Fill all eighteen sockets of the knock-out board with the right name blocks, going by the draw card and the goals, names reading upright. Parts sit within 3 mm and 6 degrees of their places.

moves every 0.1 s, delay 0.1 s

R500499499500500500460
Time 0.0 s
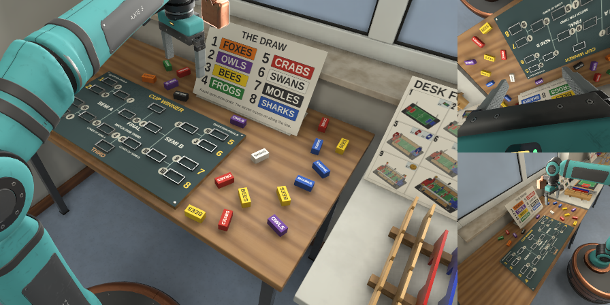C546 R473616437500600500431500572110

R504498488500498500460
R510497471500494500460
R517501452500490500460
R521509440500487500472
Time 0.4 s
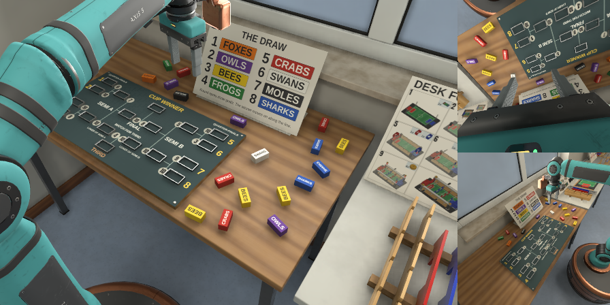C546 R475616433500600500429500570060

R523520436500486500500
R522530437500486500500
R521537440500486500500
R520542443500487499500
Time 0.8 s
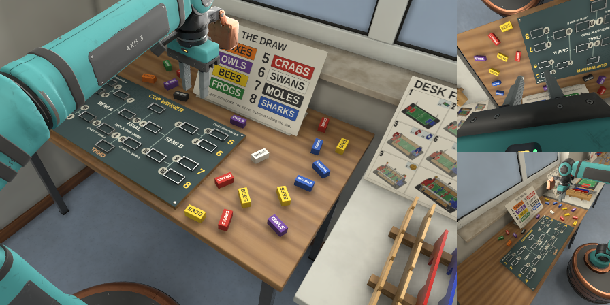C546 R482622414499600500419499559042

R520547446500488499500
R519550448500488499500
R518553450500489499500
R517555452500489499500
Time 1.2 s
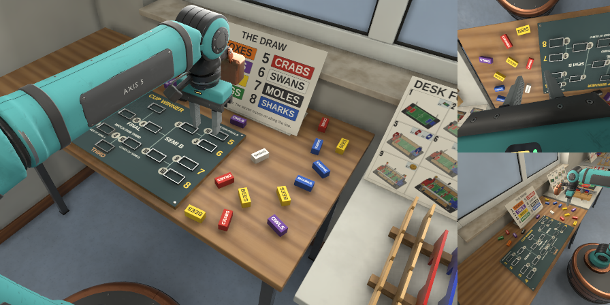C546 R488637398500600500412499548042

R516557454500490499500
R515558456500490500500
R514560459500491500500
R513561460500491500500
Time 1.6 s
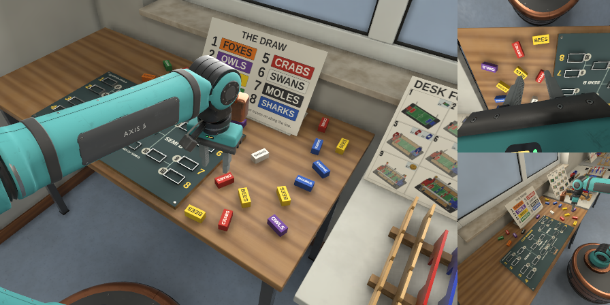C546 R493655384499600501407499538042

R512558464499492499500
R510553469499493499500
R507543477
R504532486
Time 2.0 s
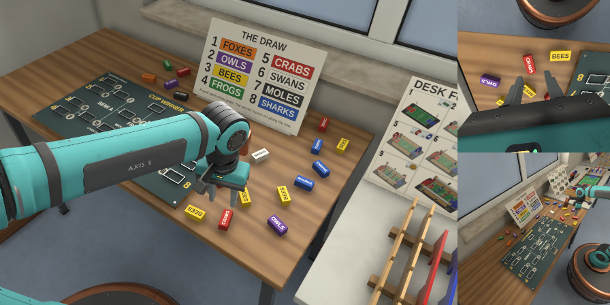C546 R497673374499600500404499530042

R502521493
hold
hold
hold
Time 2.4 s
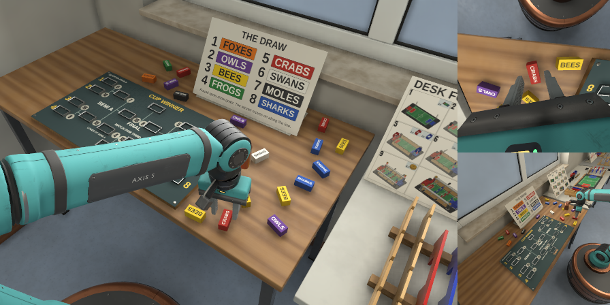C546 R498679371500600500404500528042

hold
R499499500
hold
hold
R499498500
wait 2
R499499499
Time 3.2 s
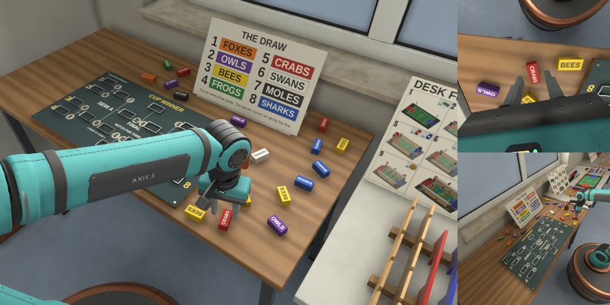C546 R498680371500600500404500528042

hold
R499499499
hold
R499501500
R501510501
R502518502500501500500
R502521502
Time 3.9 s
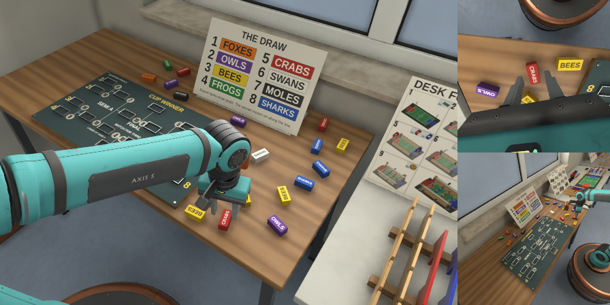C546 R498680371500600500404500528042

R501517502
R500510500
R499505500
hold
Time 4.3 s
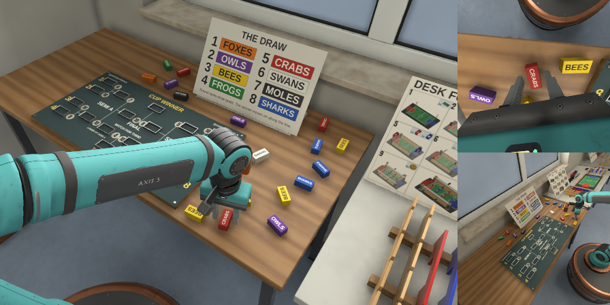C546 R498686372500600500404500529042

hold
hold
R499499499501501500460
R499499499501501500460
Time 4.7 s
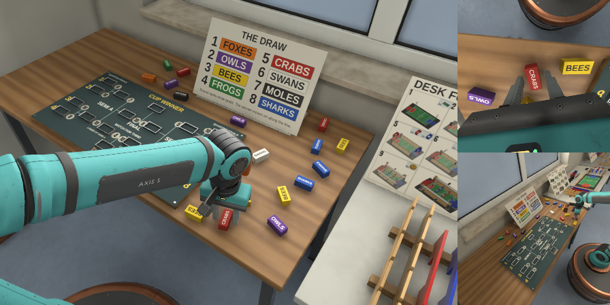C546 R498687372500600500404500529042

R499499499500500500466
R500499499500500500500
hold
R500490500
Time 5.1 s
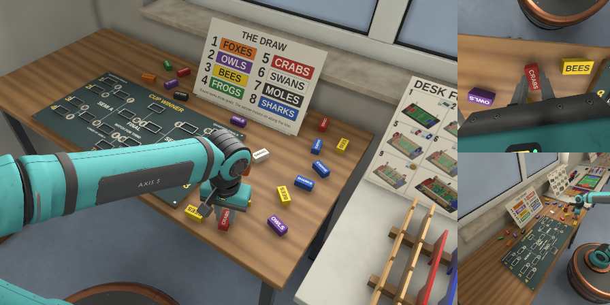C546 R498687372500600500405500530023

R499477500
R498469512500508500500
R497471530500521500500
R496477550500535500500
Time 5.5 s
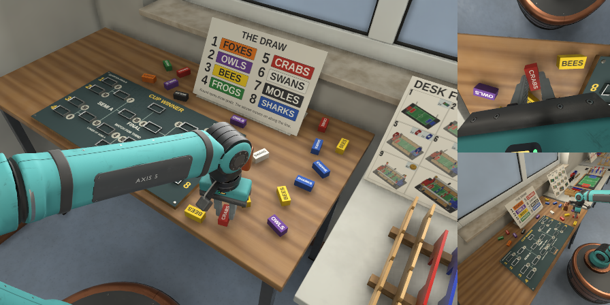C546 R498681373500600500406500533023

R495483565500546500500
R494486572500551500500
R493488576501553500500
R493491577501554500500
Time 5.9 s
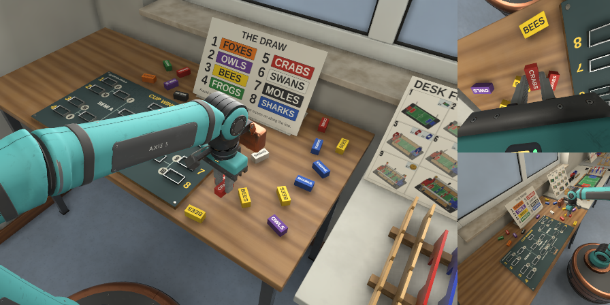C546 R497675392500600499431501572023

R493493577501554500500
R493495577501555500500
R493496577501555500500
R493498577500555500500
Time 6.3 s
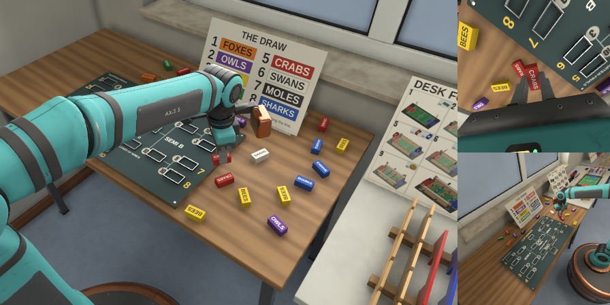C546 R495673416500600500481500598023

R493500577500555500500
R494503572500551500500
R494505563501545500500
R496510546501533500500
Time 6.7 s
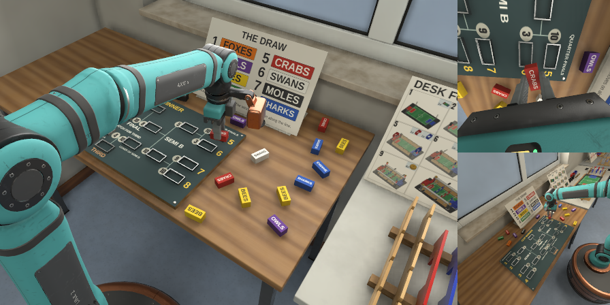C546 R493674439500600499537501593023

R497515527501520500500
R499517512
R499515504
R500509500
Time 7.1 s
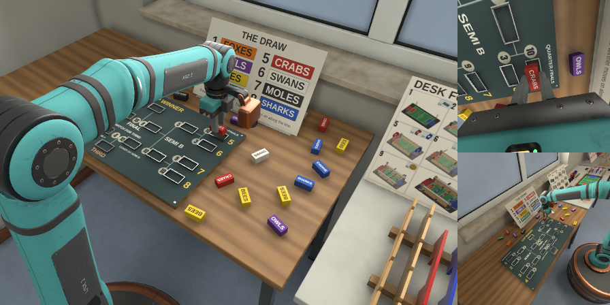C546 R492678449500600500557500582023

R500504499
hold
hold
hold
hold
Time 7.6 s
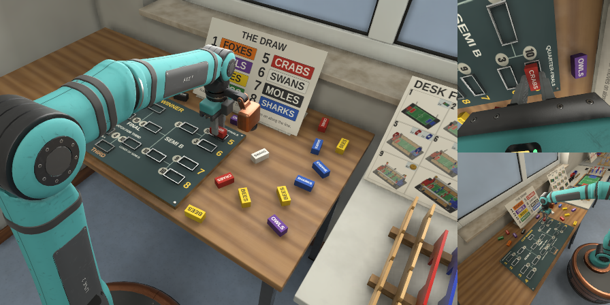C546 R492680449500600500557500582023

hold
hold
R500498498
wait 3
R500499499
R501500499
R501502499
R501506499
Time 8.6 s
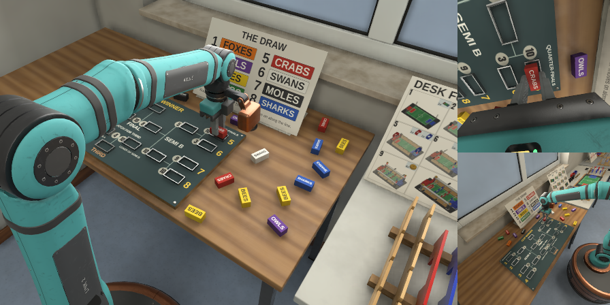C546 R492680449500600500557500582023

R500510499
R500509499
hold
hold
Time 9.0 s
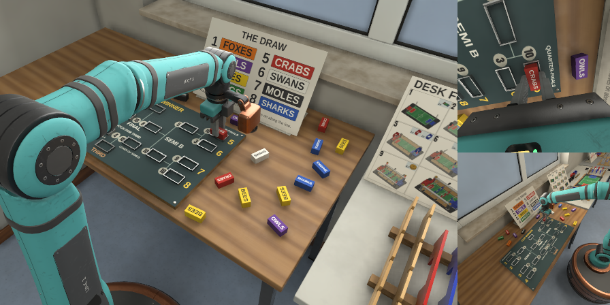C546 R492682449500600500558500582023

hold
R500500497
R500492497
R500488497
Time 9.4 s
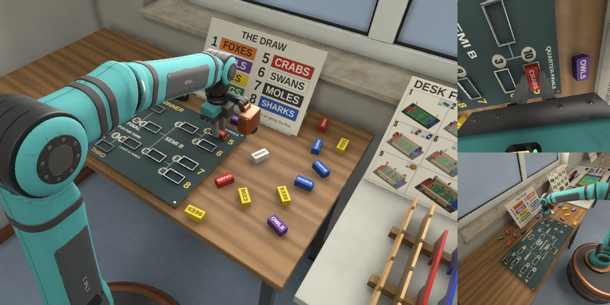C546 R492683449500600500558500582023

R500488497
hold
R500496499
hold
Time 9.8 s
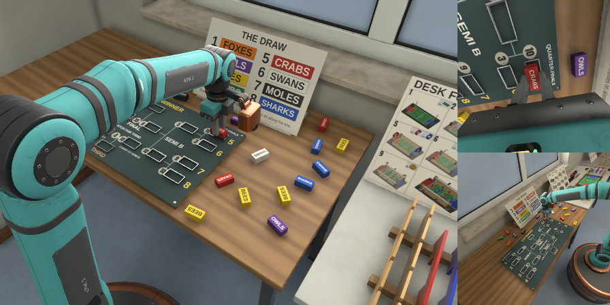C546 R493680448500600500557500582023

hold
R500505499
R500510500
R500511500
hold
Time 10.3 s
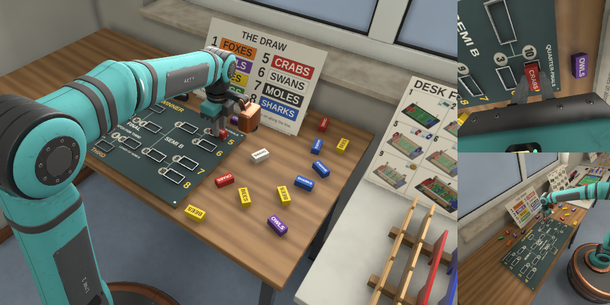C546 R493681449500600500557500582023

hold
hold
hold
hold
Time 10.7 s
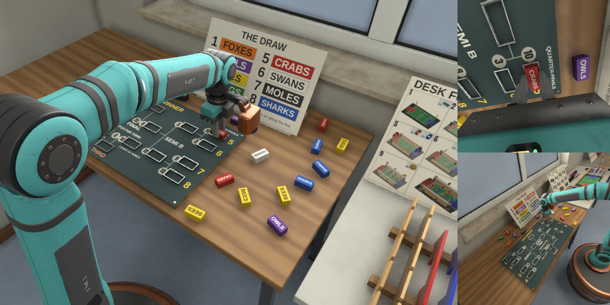C546 R492683449500600500557500582023

R500500498500500500519
hold
hold
hold
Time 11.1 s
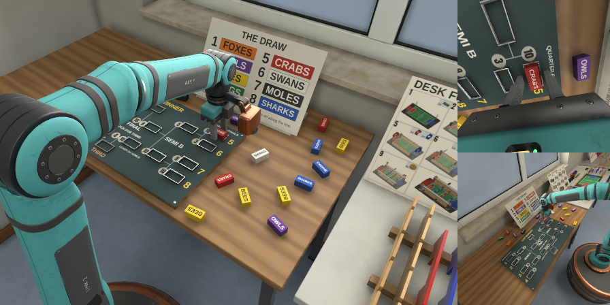C546 R493683449500600500557500582042

R500493499
R500483499
R508476492
R522475481500499500500
R538479469
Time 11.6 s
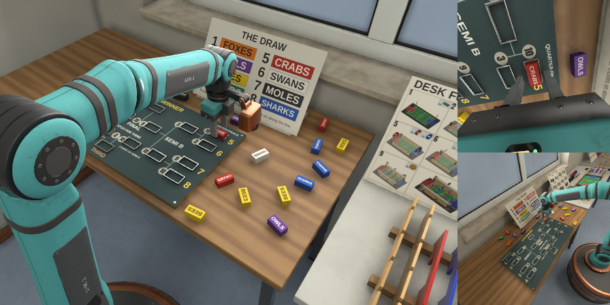C546 R493679448500600500557500582042

R549484460500498500500
R556489454
R559492452500498500500
R560495451
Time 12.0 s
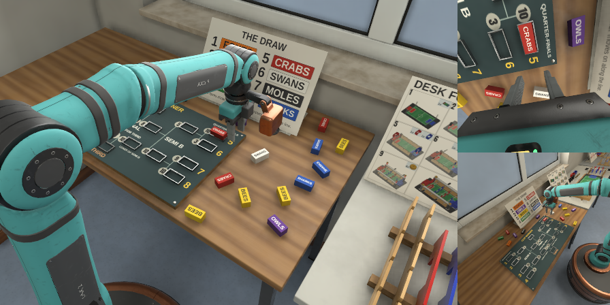C546 R508674437500600500556500583042

R560496450500498499500
R560497450499498499500
R560498450499497499500
R560501451
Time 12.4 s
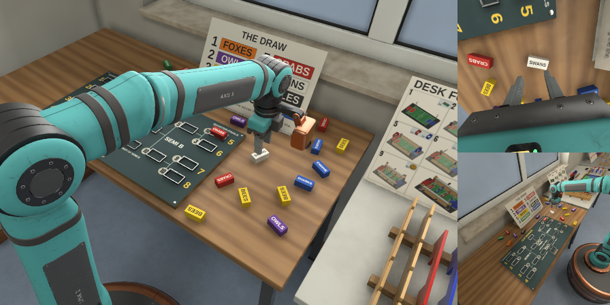C546 R527673422500600500554500584042

R560503451500498499500
R557506454500498499500
R551507458
R538510468
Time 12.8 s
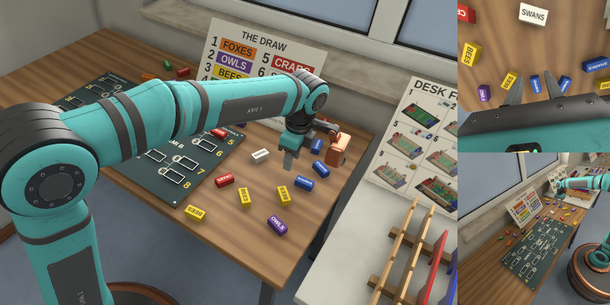C546 R545675408500600501552500585042

R523513480499499499500
R511513491
R503509497
R500504499
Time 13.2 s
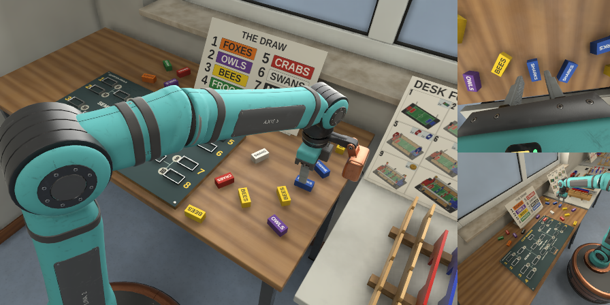C546 R553679402500600500551500586042

R499501499500500500500
hold
hold
hold
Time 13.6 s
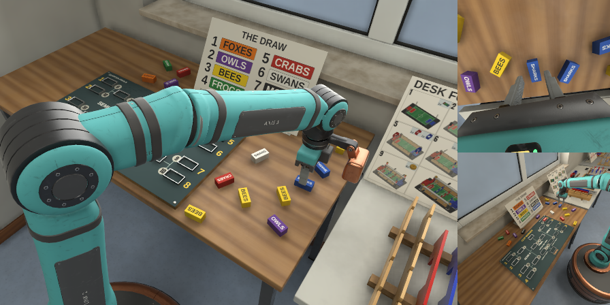C546 R553679402500600500551500586042

hold
hold
R499499501
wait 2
R499508500500501500500
R500517500
R500521500500502500500
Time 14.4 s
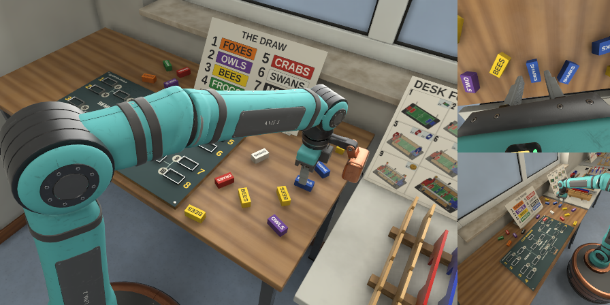C546 R553680402500600500551500586042

R500518500
R499511500
hold
hold
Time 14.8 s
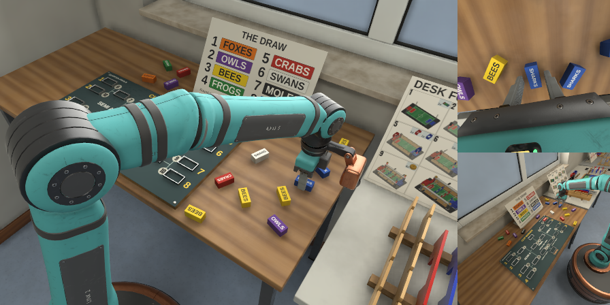C546 R553686402500600500553500585042

hold
hold
R499499500500500500460
R499499500500500500460
R499499500500500500460
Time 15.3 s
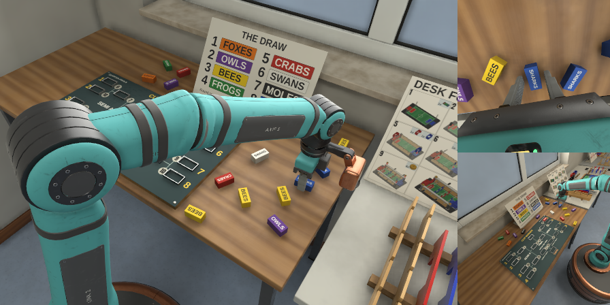C546 R553686402500600500553500585040

hold
R499496499
R499485499
R496473499
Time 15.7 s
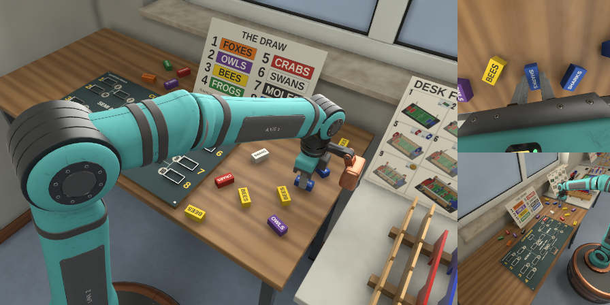C546 R553686402500600500553500585023

R480469501
R460473502
R441479503500501500500
R429484503
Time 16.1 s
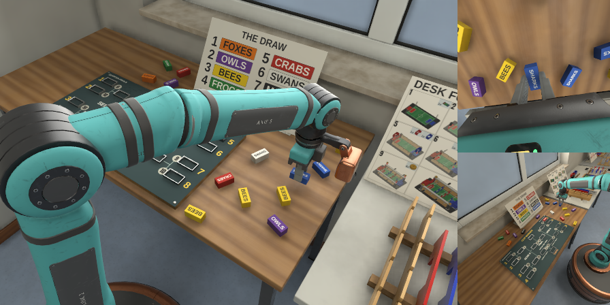C546 R547678402500600500553500585023

R424487503
R421490503500501500500
R420492504500502500500
R420493504
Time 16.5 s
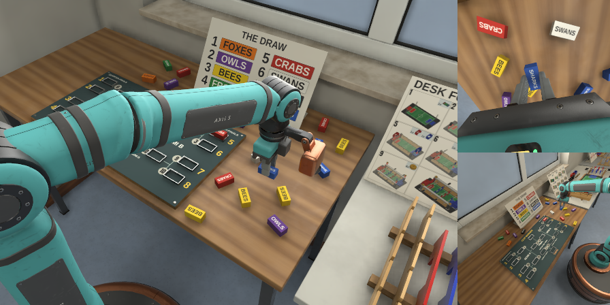C546 R524675403501600500554500584023

R420494504500502501500
R420495503
R420497503
R420498503501501501500
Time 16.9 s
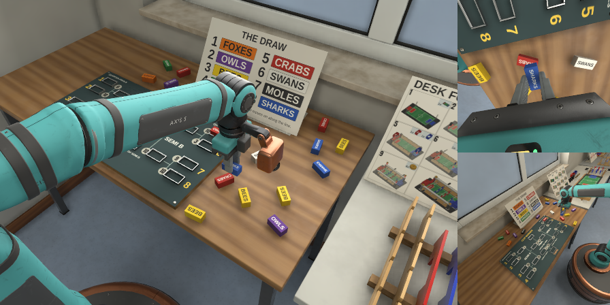C546 R500673405501600499556500583023

R420500503501502501500
R421501503
R428503503
R439506502500501501500
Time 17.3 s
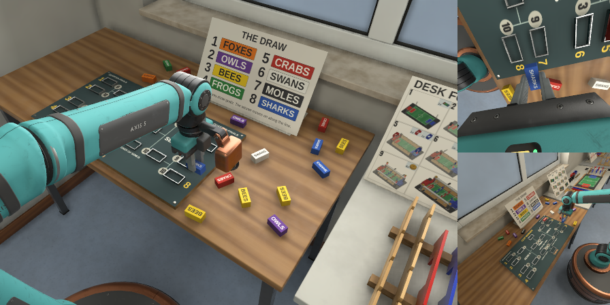C546 R475673406501600500557499582023

R458512501
R477517501
R490517500
R497513500
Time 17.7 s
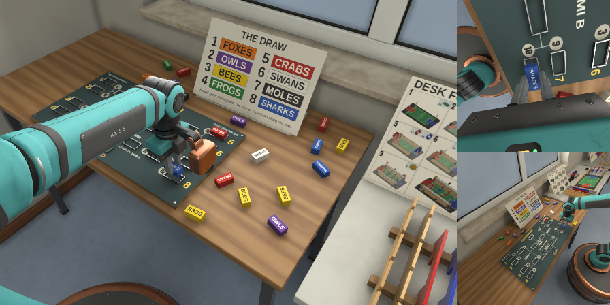C546 R463677406500600500558500582023

hold
R499503499
hold
hold
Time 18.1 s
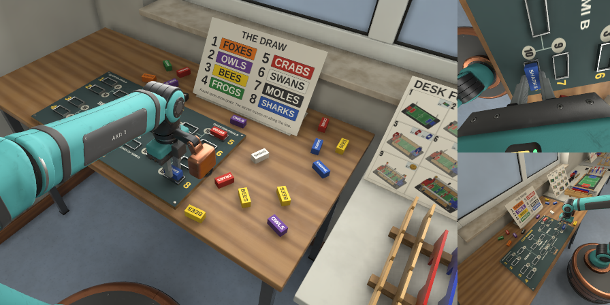C546 R462680406500600500558500582023

hold
hold
R500506499
R500511499
R500512499
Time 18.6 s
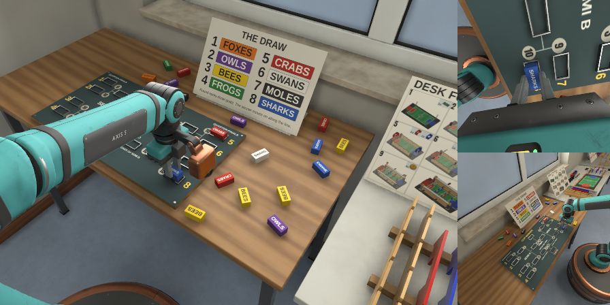C546 R462681406500600500558500582023

hold
hold
hold
R499500499500500500519
hold
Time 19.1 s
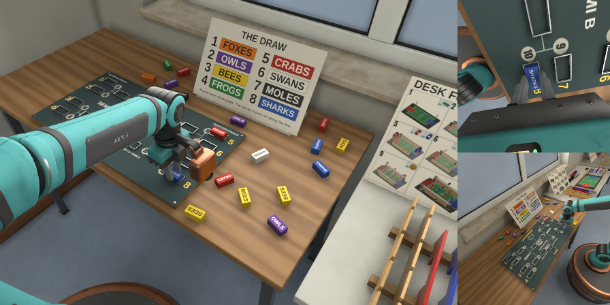C546 R462683406500600500558500582023

hold
hold
R500497499
R500488499
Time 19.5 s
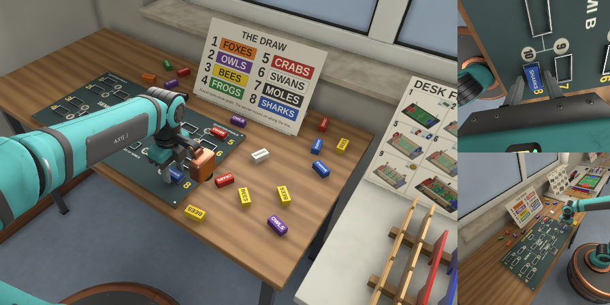C546 R462683406500600500558500582042

R502479498500501500500
R514475494500507500500
R528477490500513500500
R543482485500520500500
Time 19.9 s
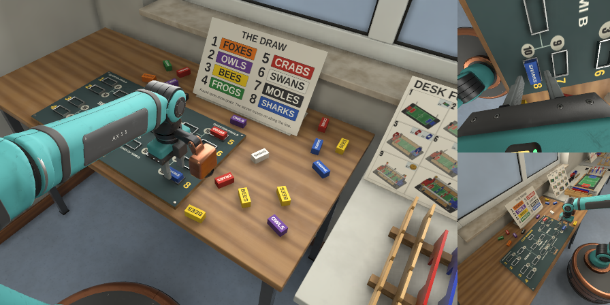C546 R464678405500600500560500580042

R551487482500524500500
R555490480500526499500
R556494479500527499500
R557496479499527499500
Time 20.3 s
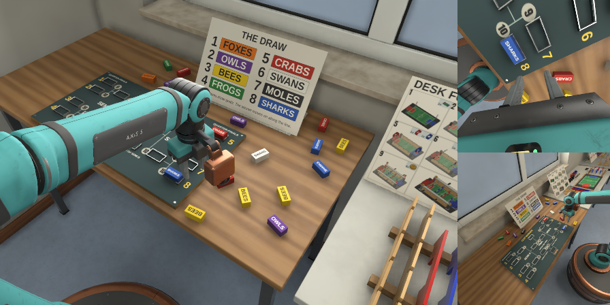C546 R479674400499600500578500563042

R557498479499527499500
R558501479499527499500
R557504479500526499500
R552507481500524499500
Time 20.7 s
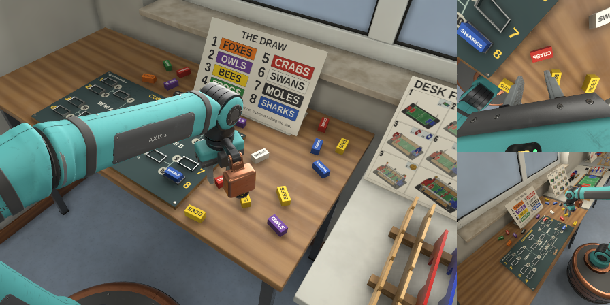C546 R497674394500600500592500538042

R544509484500520500500
R529513489499514500500
R516515493
R506512497
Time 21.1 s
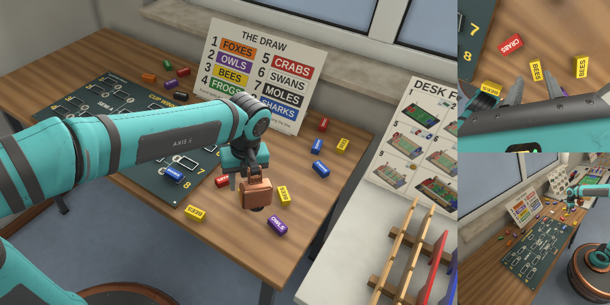C546 R510677390499600500598501519042

R501506498500501499500
R500502499
hold
hold
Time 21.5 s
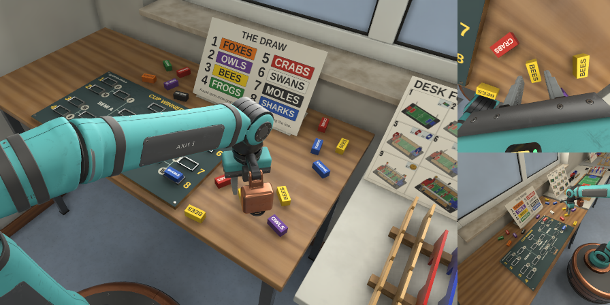C546 R511679390500600500599500517042

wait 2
R499509499500499500500
R500518499500498500500
R500522498
R500518499
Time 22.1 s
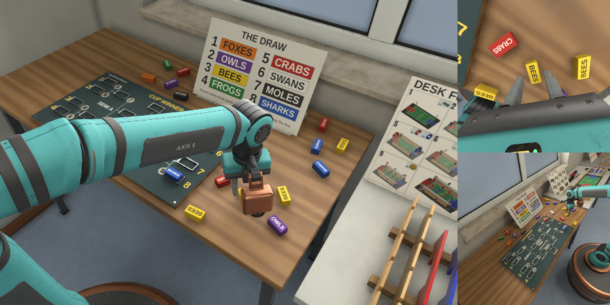C546 R511681390500600500598500518042

R499511499
hold
hold
hold
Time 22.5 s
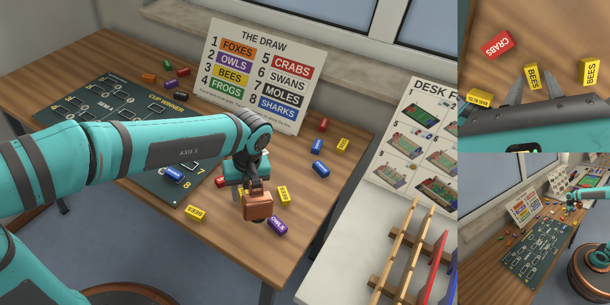C546 R511686389500600500598500519042

hold
R500499499500500500460
R500499499500500500460
R500499499500500500471
